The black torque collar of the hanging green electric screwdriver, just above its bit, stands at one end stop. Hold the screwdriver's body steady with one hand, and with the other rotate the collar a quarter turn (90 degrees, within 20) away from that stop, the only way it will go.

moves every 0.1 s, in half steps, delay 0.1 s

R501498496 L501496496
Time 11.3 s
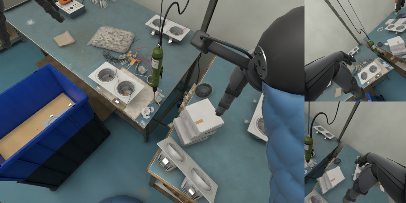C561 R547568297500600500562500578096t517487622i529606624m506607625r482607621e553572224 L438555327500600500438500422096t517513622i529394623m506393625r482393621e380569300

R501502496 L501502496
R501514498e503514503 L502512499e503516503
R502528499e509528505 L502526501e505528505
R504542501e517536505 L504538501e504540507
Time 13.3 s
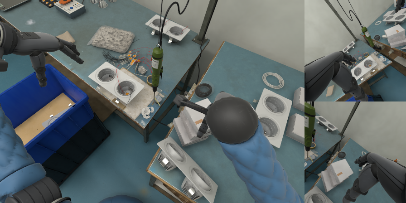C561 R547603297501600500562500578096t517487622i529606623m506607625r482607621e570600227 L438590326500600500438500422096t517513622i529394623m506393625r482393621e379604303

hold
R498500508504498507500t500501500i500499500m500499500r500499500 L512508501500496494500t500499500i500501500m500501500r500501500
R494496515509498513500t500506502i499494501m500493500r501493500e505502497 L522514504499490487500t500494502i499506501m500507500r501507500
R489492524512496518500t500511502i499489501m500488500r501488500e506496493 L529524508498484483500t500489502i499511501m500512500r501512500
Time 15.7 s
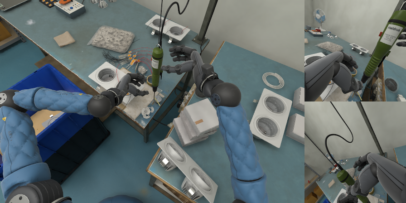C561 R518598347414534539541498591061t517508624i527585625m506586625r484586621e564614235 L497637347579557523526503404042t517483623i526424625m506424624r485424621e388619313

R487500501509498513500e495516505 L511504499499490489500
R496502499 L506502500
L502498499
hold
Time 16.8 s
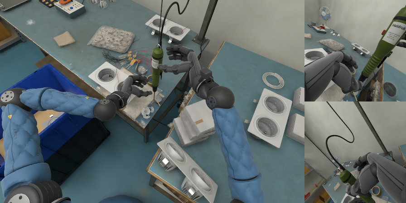C561 R516598348412525539540497592061t517508624i527585625m506586625r484586621e564617235 L500639347581552527532500405042t517483623i526424625m506424624r485424621e392619315

L501496498
hold
R497498495t500503500i500498500m500497500r500497500
R486500498t500505500i500495500m500495500r500495500e493496504
R475504501m500495500e488490507
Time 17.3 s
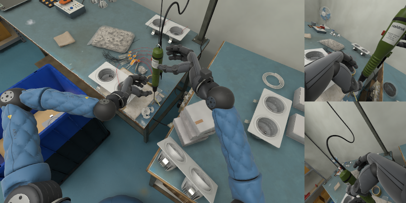C561 R516598348412525539540497592060t517509624i527585625m506585625r484585621e564617235 L500638347581552527532500405042t517483623i526424625m506424624r485424621e392619315

R472504503t500505500i500495500m500495500r500495500e483490508
R477500500t500504500i500495500m500495500r500495500e484492506
R486500498t500504500i500495500m500495500r500495500e488496505
R494500498t500504500i500495500m500495500r500495500e493498504
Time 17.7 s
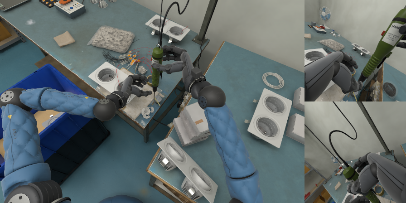C561 R510599349412526539540497592048t517515624i526578625m506579625r485579621e562614236 L500638347581552527532500405042t517483623i526424625m506424624r485424621e392619315

Rt500504500i499495500m500495500r500495500
Rt500504500i499494500m500495500r500495500
R498496493t500504500i499495500m500495500r500495500
Rt500504500i499494500m500495500r500495500
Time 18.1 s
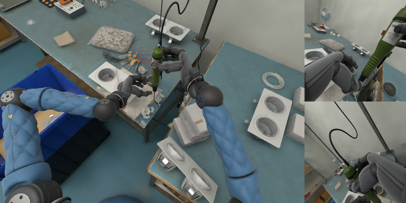C561 R510599349412525539540497592037t517519624i526572625m506572625r485573621e561613236 L500638347581552527532500405042t517483623i526424625m506424624r485424621e392619315

Rt500499500i500499500m500495500r500495500
Rt500506499i500496499m500498499r501494500
Rt501521495i499489497m500496498
Rt503533490i499483495m500493497
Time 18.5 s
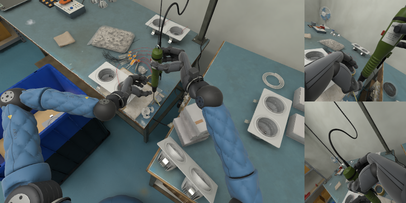C561 R510599349412525539540497592034t517519624i526569625m506569625r486567621e561613236 L500638347581552527532500405042t517483623i526424625m506424624r485424621e392619315

Rt503536488i499481494m500491497r500494498
Ri498480494m500490497r501493498
hold
hold
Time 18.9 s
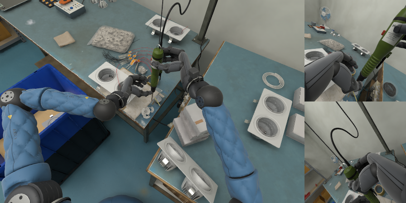C561 R510599349412526539540497592030t517522623i525568625m506569624r486566621e561613236 L500638347581552527532500405042t517483623i526424625m506424624r485424621e392619315

Rt503535488 L515506498t500498500i500503500m500502500r500503500
L529516500t500495500i499506500m500505500r500505500
L529518500r500505500
L522512502t500496500i499506500m500505500r500505500
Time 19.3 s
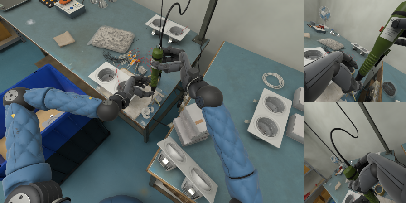C561 R510599349412526539540497592030t517522623i525568625m506568624r486566621e561613236 L503640348581552527532500405038t517481623i526427625m506426624r485426621e395620317

L515506500t500497500i499506500m500505500r500505500
L509504498t500497500i499506500m500505500r500505500
Lt500497500i499506500m500505500r500505500
Lt500496500i499506499m500505500r500505500
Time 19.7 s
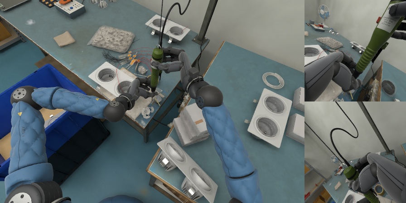C561 R510599349412526539540497592030t517522623i525568625m506568624r486566621e561613236 L506643348581552527532500405027t517477623i525434625m506432624r486433621e399620318

Lt499496500i499507499m500505500r500505500
Lt499496500i500504500m500505500r500505500
Lt500496500i500499500m500505500r500505500
Lt500501500i500499500m500505500r500505500
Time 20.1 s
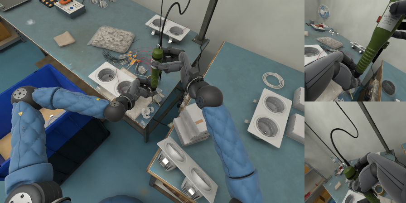C561 R510599349412526539540497592030t517522624i525568625m506568624r486565621e561613236 L506643348581552527532500405017t517472623i525440625m506438624r486439621e399620318

Lt500499500i500503500m500500499r501506500
Lt501486496i499510497m500503498
Lt503473491i499516494m500506497
Lt504466485i498520491m500510496
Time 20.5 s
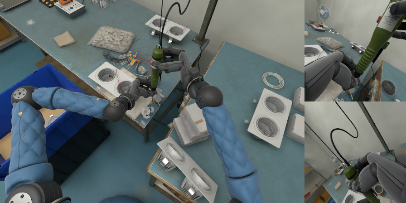C561 R510599349412526539540497592030t517522624i525568625m506568624r486565621e561613236 L506643348581552527532500405015t517471623i525441625m506440624r487445621e399620318

hold
Lt505469486i498520491m500511495r500501500
Lt505469487
hold
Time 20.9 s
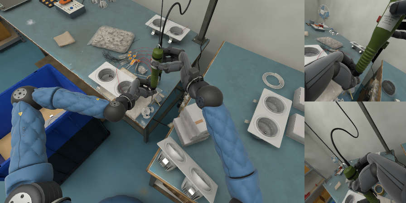C561 R510599349412526539540497592030t518522624i525568625m506568624r486565621e561613236 L506643348581552527532500405011t516468623i525441625m506439624r487446621e399620318

hold
L501496498501508498500
L498496499501520498500
L498496501498528499500
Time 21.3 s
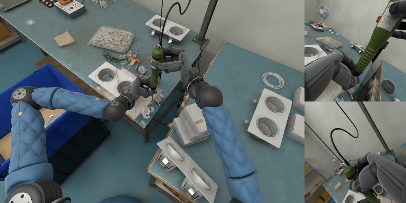C561 R510599349412526539540497592030t517522624i525568625m506568624r486565621e561613236 L507643348582552525529500404011t516468623i525442625m506440624r487447621e398621318

L498496501498534499500
L499496502500536500500
L499498502500538500500
L499498502498538499500
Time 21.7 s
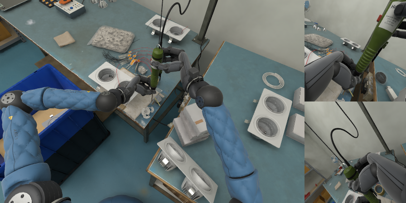C561 R510599349412526539540497592030t517522624i525568625m506568624r486565621e561613236 L507643349585552504506499400011t516468623i525442625m506440624r487447621e390622314

L499496502498536499500
L499496502498536499500
L499498502498534499500
L499496502500532500500
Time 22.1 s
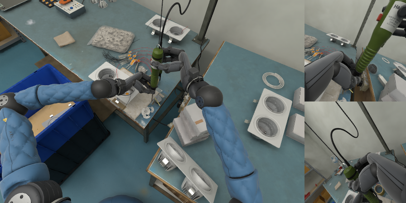C561 R510599349412526539540497592030t517522624i525568625m506568624r486565621e561613236 L507643349583552479477497403011t516468623i525442625m506440624r487447621e386622312

L501496502500530500500
L503498503500532500500e520516512
L502498501500534500500e527526516
L502498499498536499500
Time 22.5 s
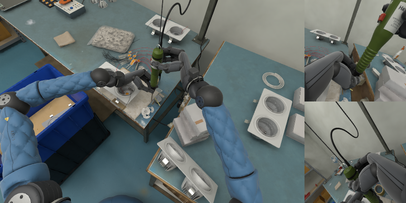C561 R510599349412526539540497592030t517522624i525568625m506568624r486565621e561613236 L506643349576552460455497411011t516468623i525442625m506440624r487447621e388622313

L504496499498538499500
L504496499501538498500
L504496499501538498500
L504496499498538499500
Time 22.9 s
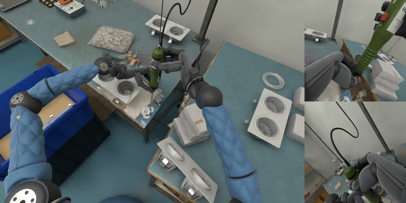C561 R510599349412526539540497592030t517522624i525568625m506568624r486565621e561613236 L507643350562551440432496427011t516468623i525442625m506440624r487447621e395627317

Rr500493497 L504496499498536499500
L504496499498536499500
L505496497500536500500
L507496498500534500500
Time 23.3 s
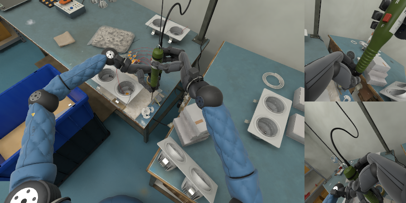C561 R510599349412526539540497592030t517522624i525568625m506568624r486565621e561613236 L507643350543550425414496449011t516468623i525442625m506440624r487447621e408629321

Rr500495498 L504496499500528500500
L502496499500518500500
hold
L499496496
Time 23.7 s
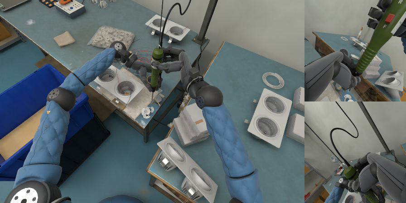C561 R510599349412525539540497592030t517522624i525568625m506568624r486566621e561613236 L507643350527549417406496467011t516468623i524442625m506440624r487447621e422629323

hold
hold
Rt501520495i499489497m500495498r500497499 Lt503482495i499512496m500507498
Rt500502500i500499500m500499500r500499500 Lt500498500i500501500m500501500
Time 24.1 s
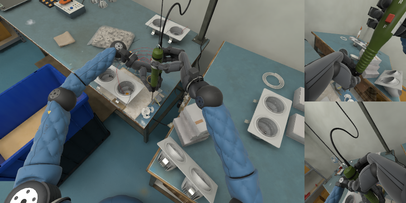C561 R510599349412525539540497592030t517522624i525568625m506568624r486566621e561613236 L507643350526550417405496468011t516468623i524442625m506440624r487447621e422629323

Rt500499500i500501500m500501500r500501500 Lt500501500i500499500m500499500r500499500
Rt500499500i500502500m500502500r500502500 Lt500501500i500499500m500498500r500498500
Rt500499500i500502500m500502500r500503500 Lt500501499i500498499m500498499r500497500
Rt500498500i500502500m500503500r500503500 Lt500502500i500498500m500497500r500496500
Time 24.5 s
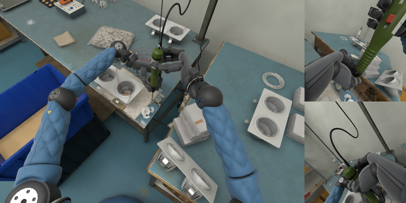C561 R510599349412525539540497592034t517519624i526570625m506570625r486567621e561613236 L507643350526549417405496468016t516471623i525440625m506438624r487446621e422629323

Rt500494500i501508500m500507500r499509500 Lt501507500i501490500m500492500r499492499
Rt500491500i501512500m500512500r499512500 Lt501512500i501485500m500487500r498481500
Rt500487500i501516500m500516500r499517500 Lt501515500i502482499m500484500r498478500
Rt500491500m500511500r499513500 Lt500512500i501487500m500488500
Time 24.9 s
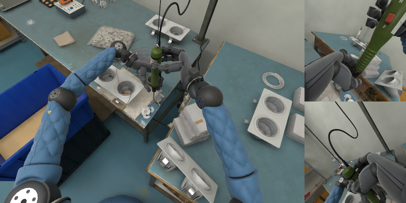C561 R510599349412526539540497592047t517514624i526577625m506577625r485576621e561613236 L507643350526549417405496468030t516477623i526431625m506430624r486437621e422629323

Lr499490500
hold
hold
hold
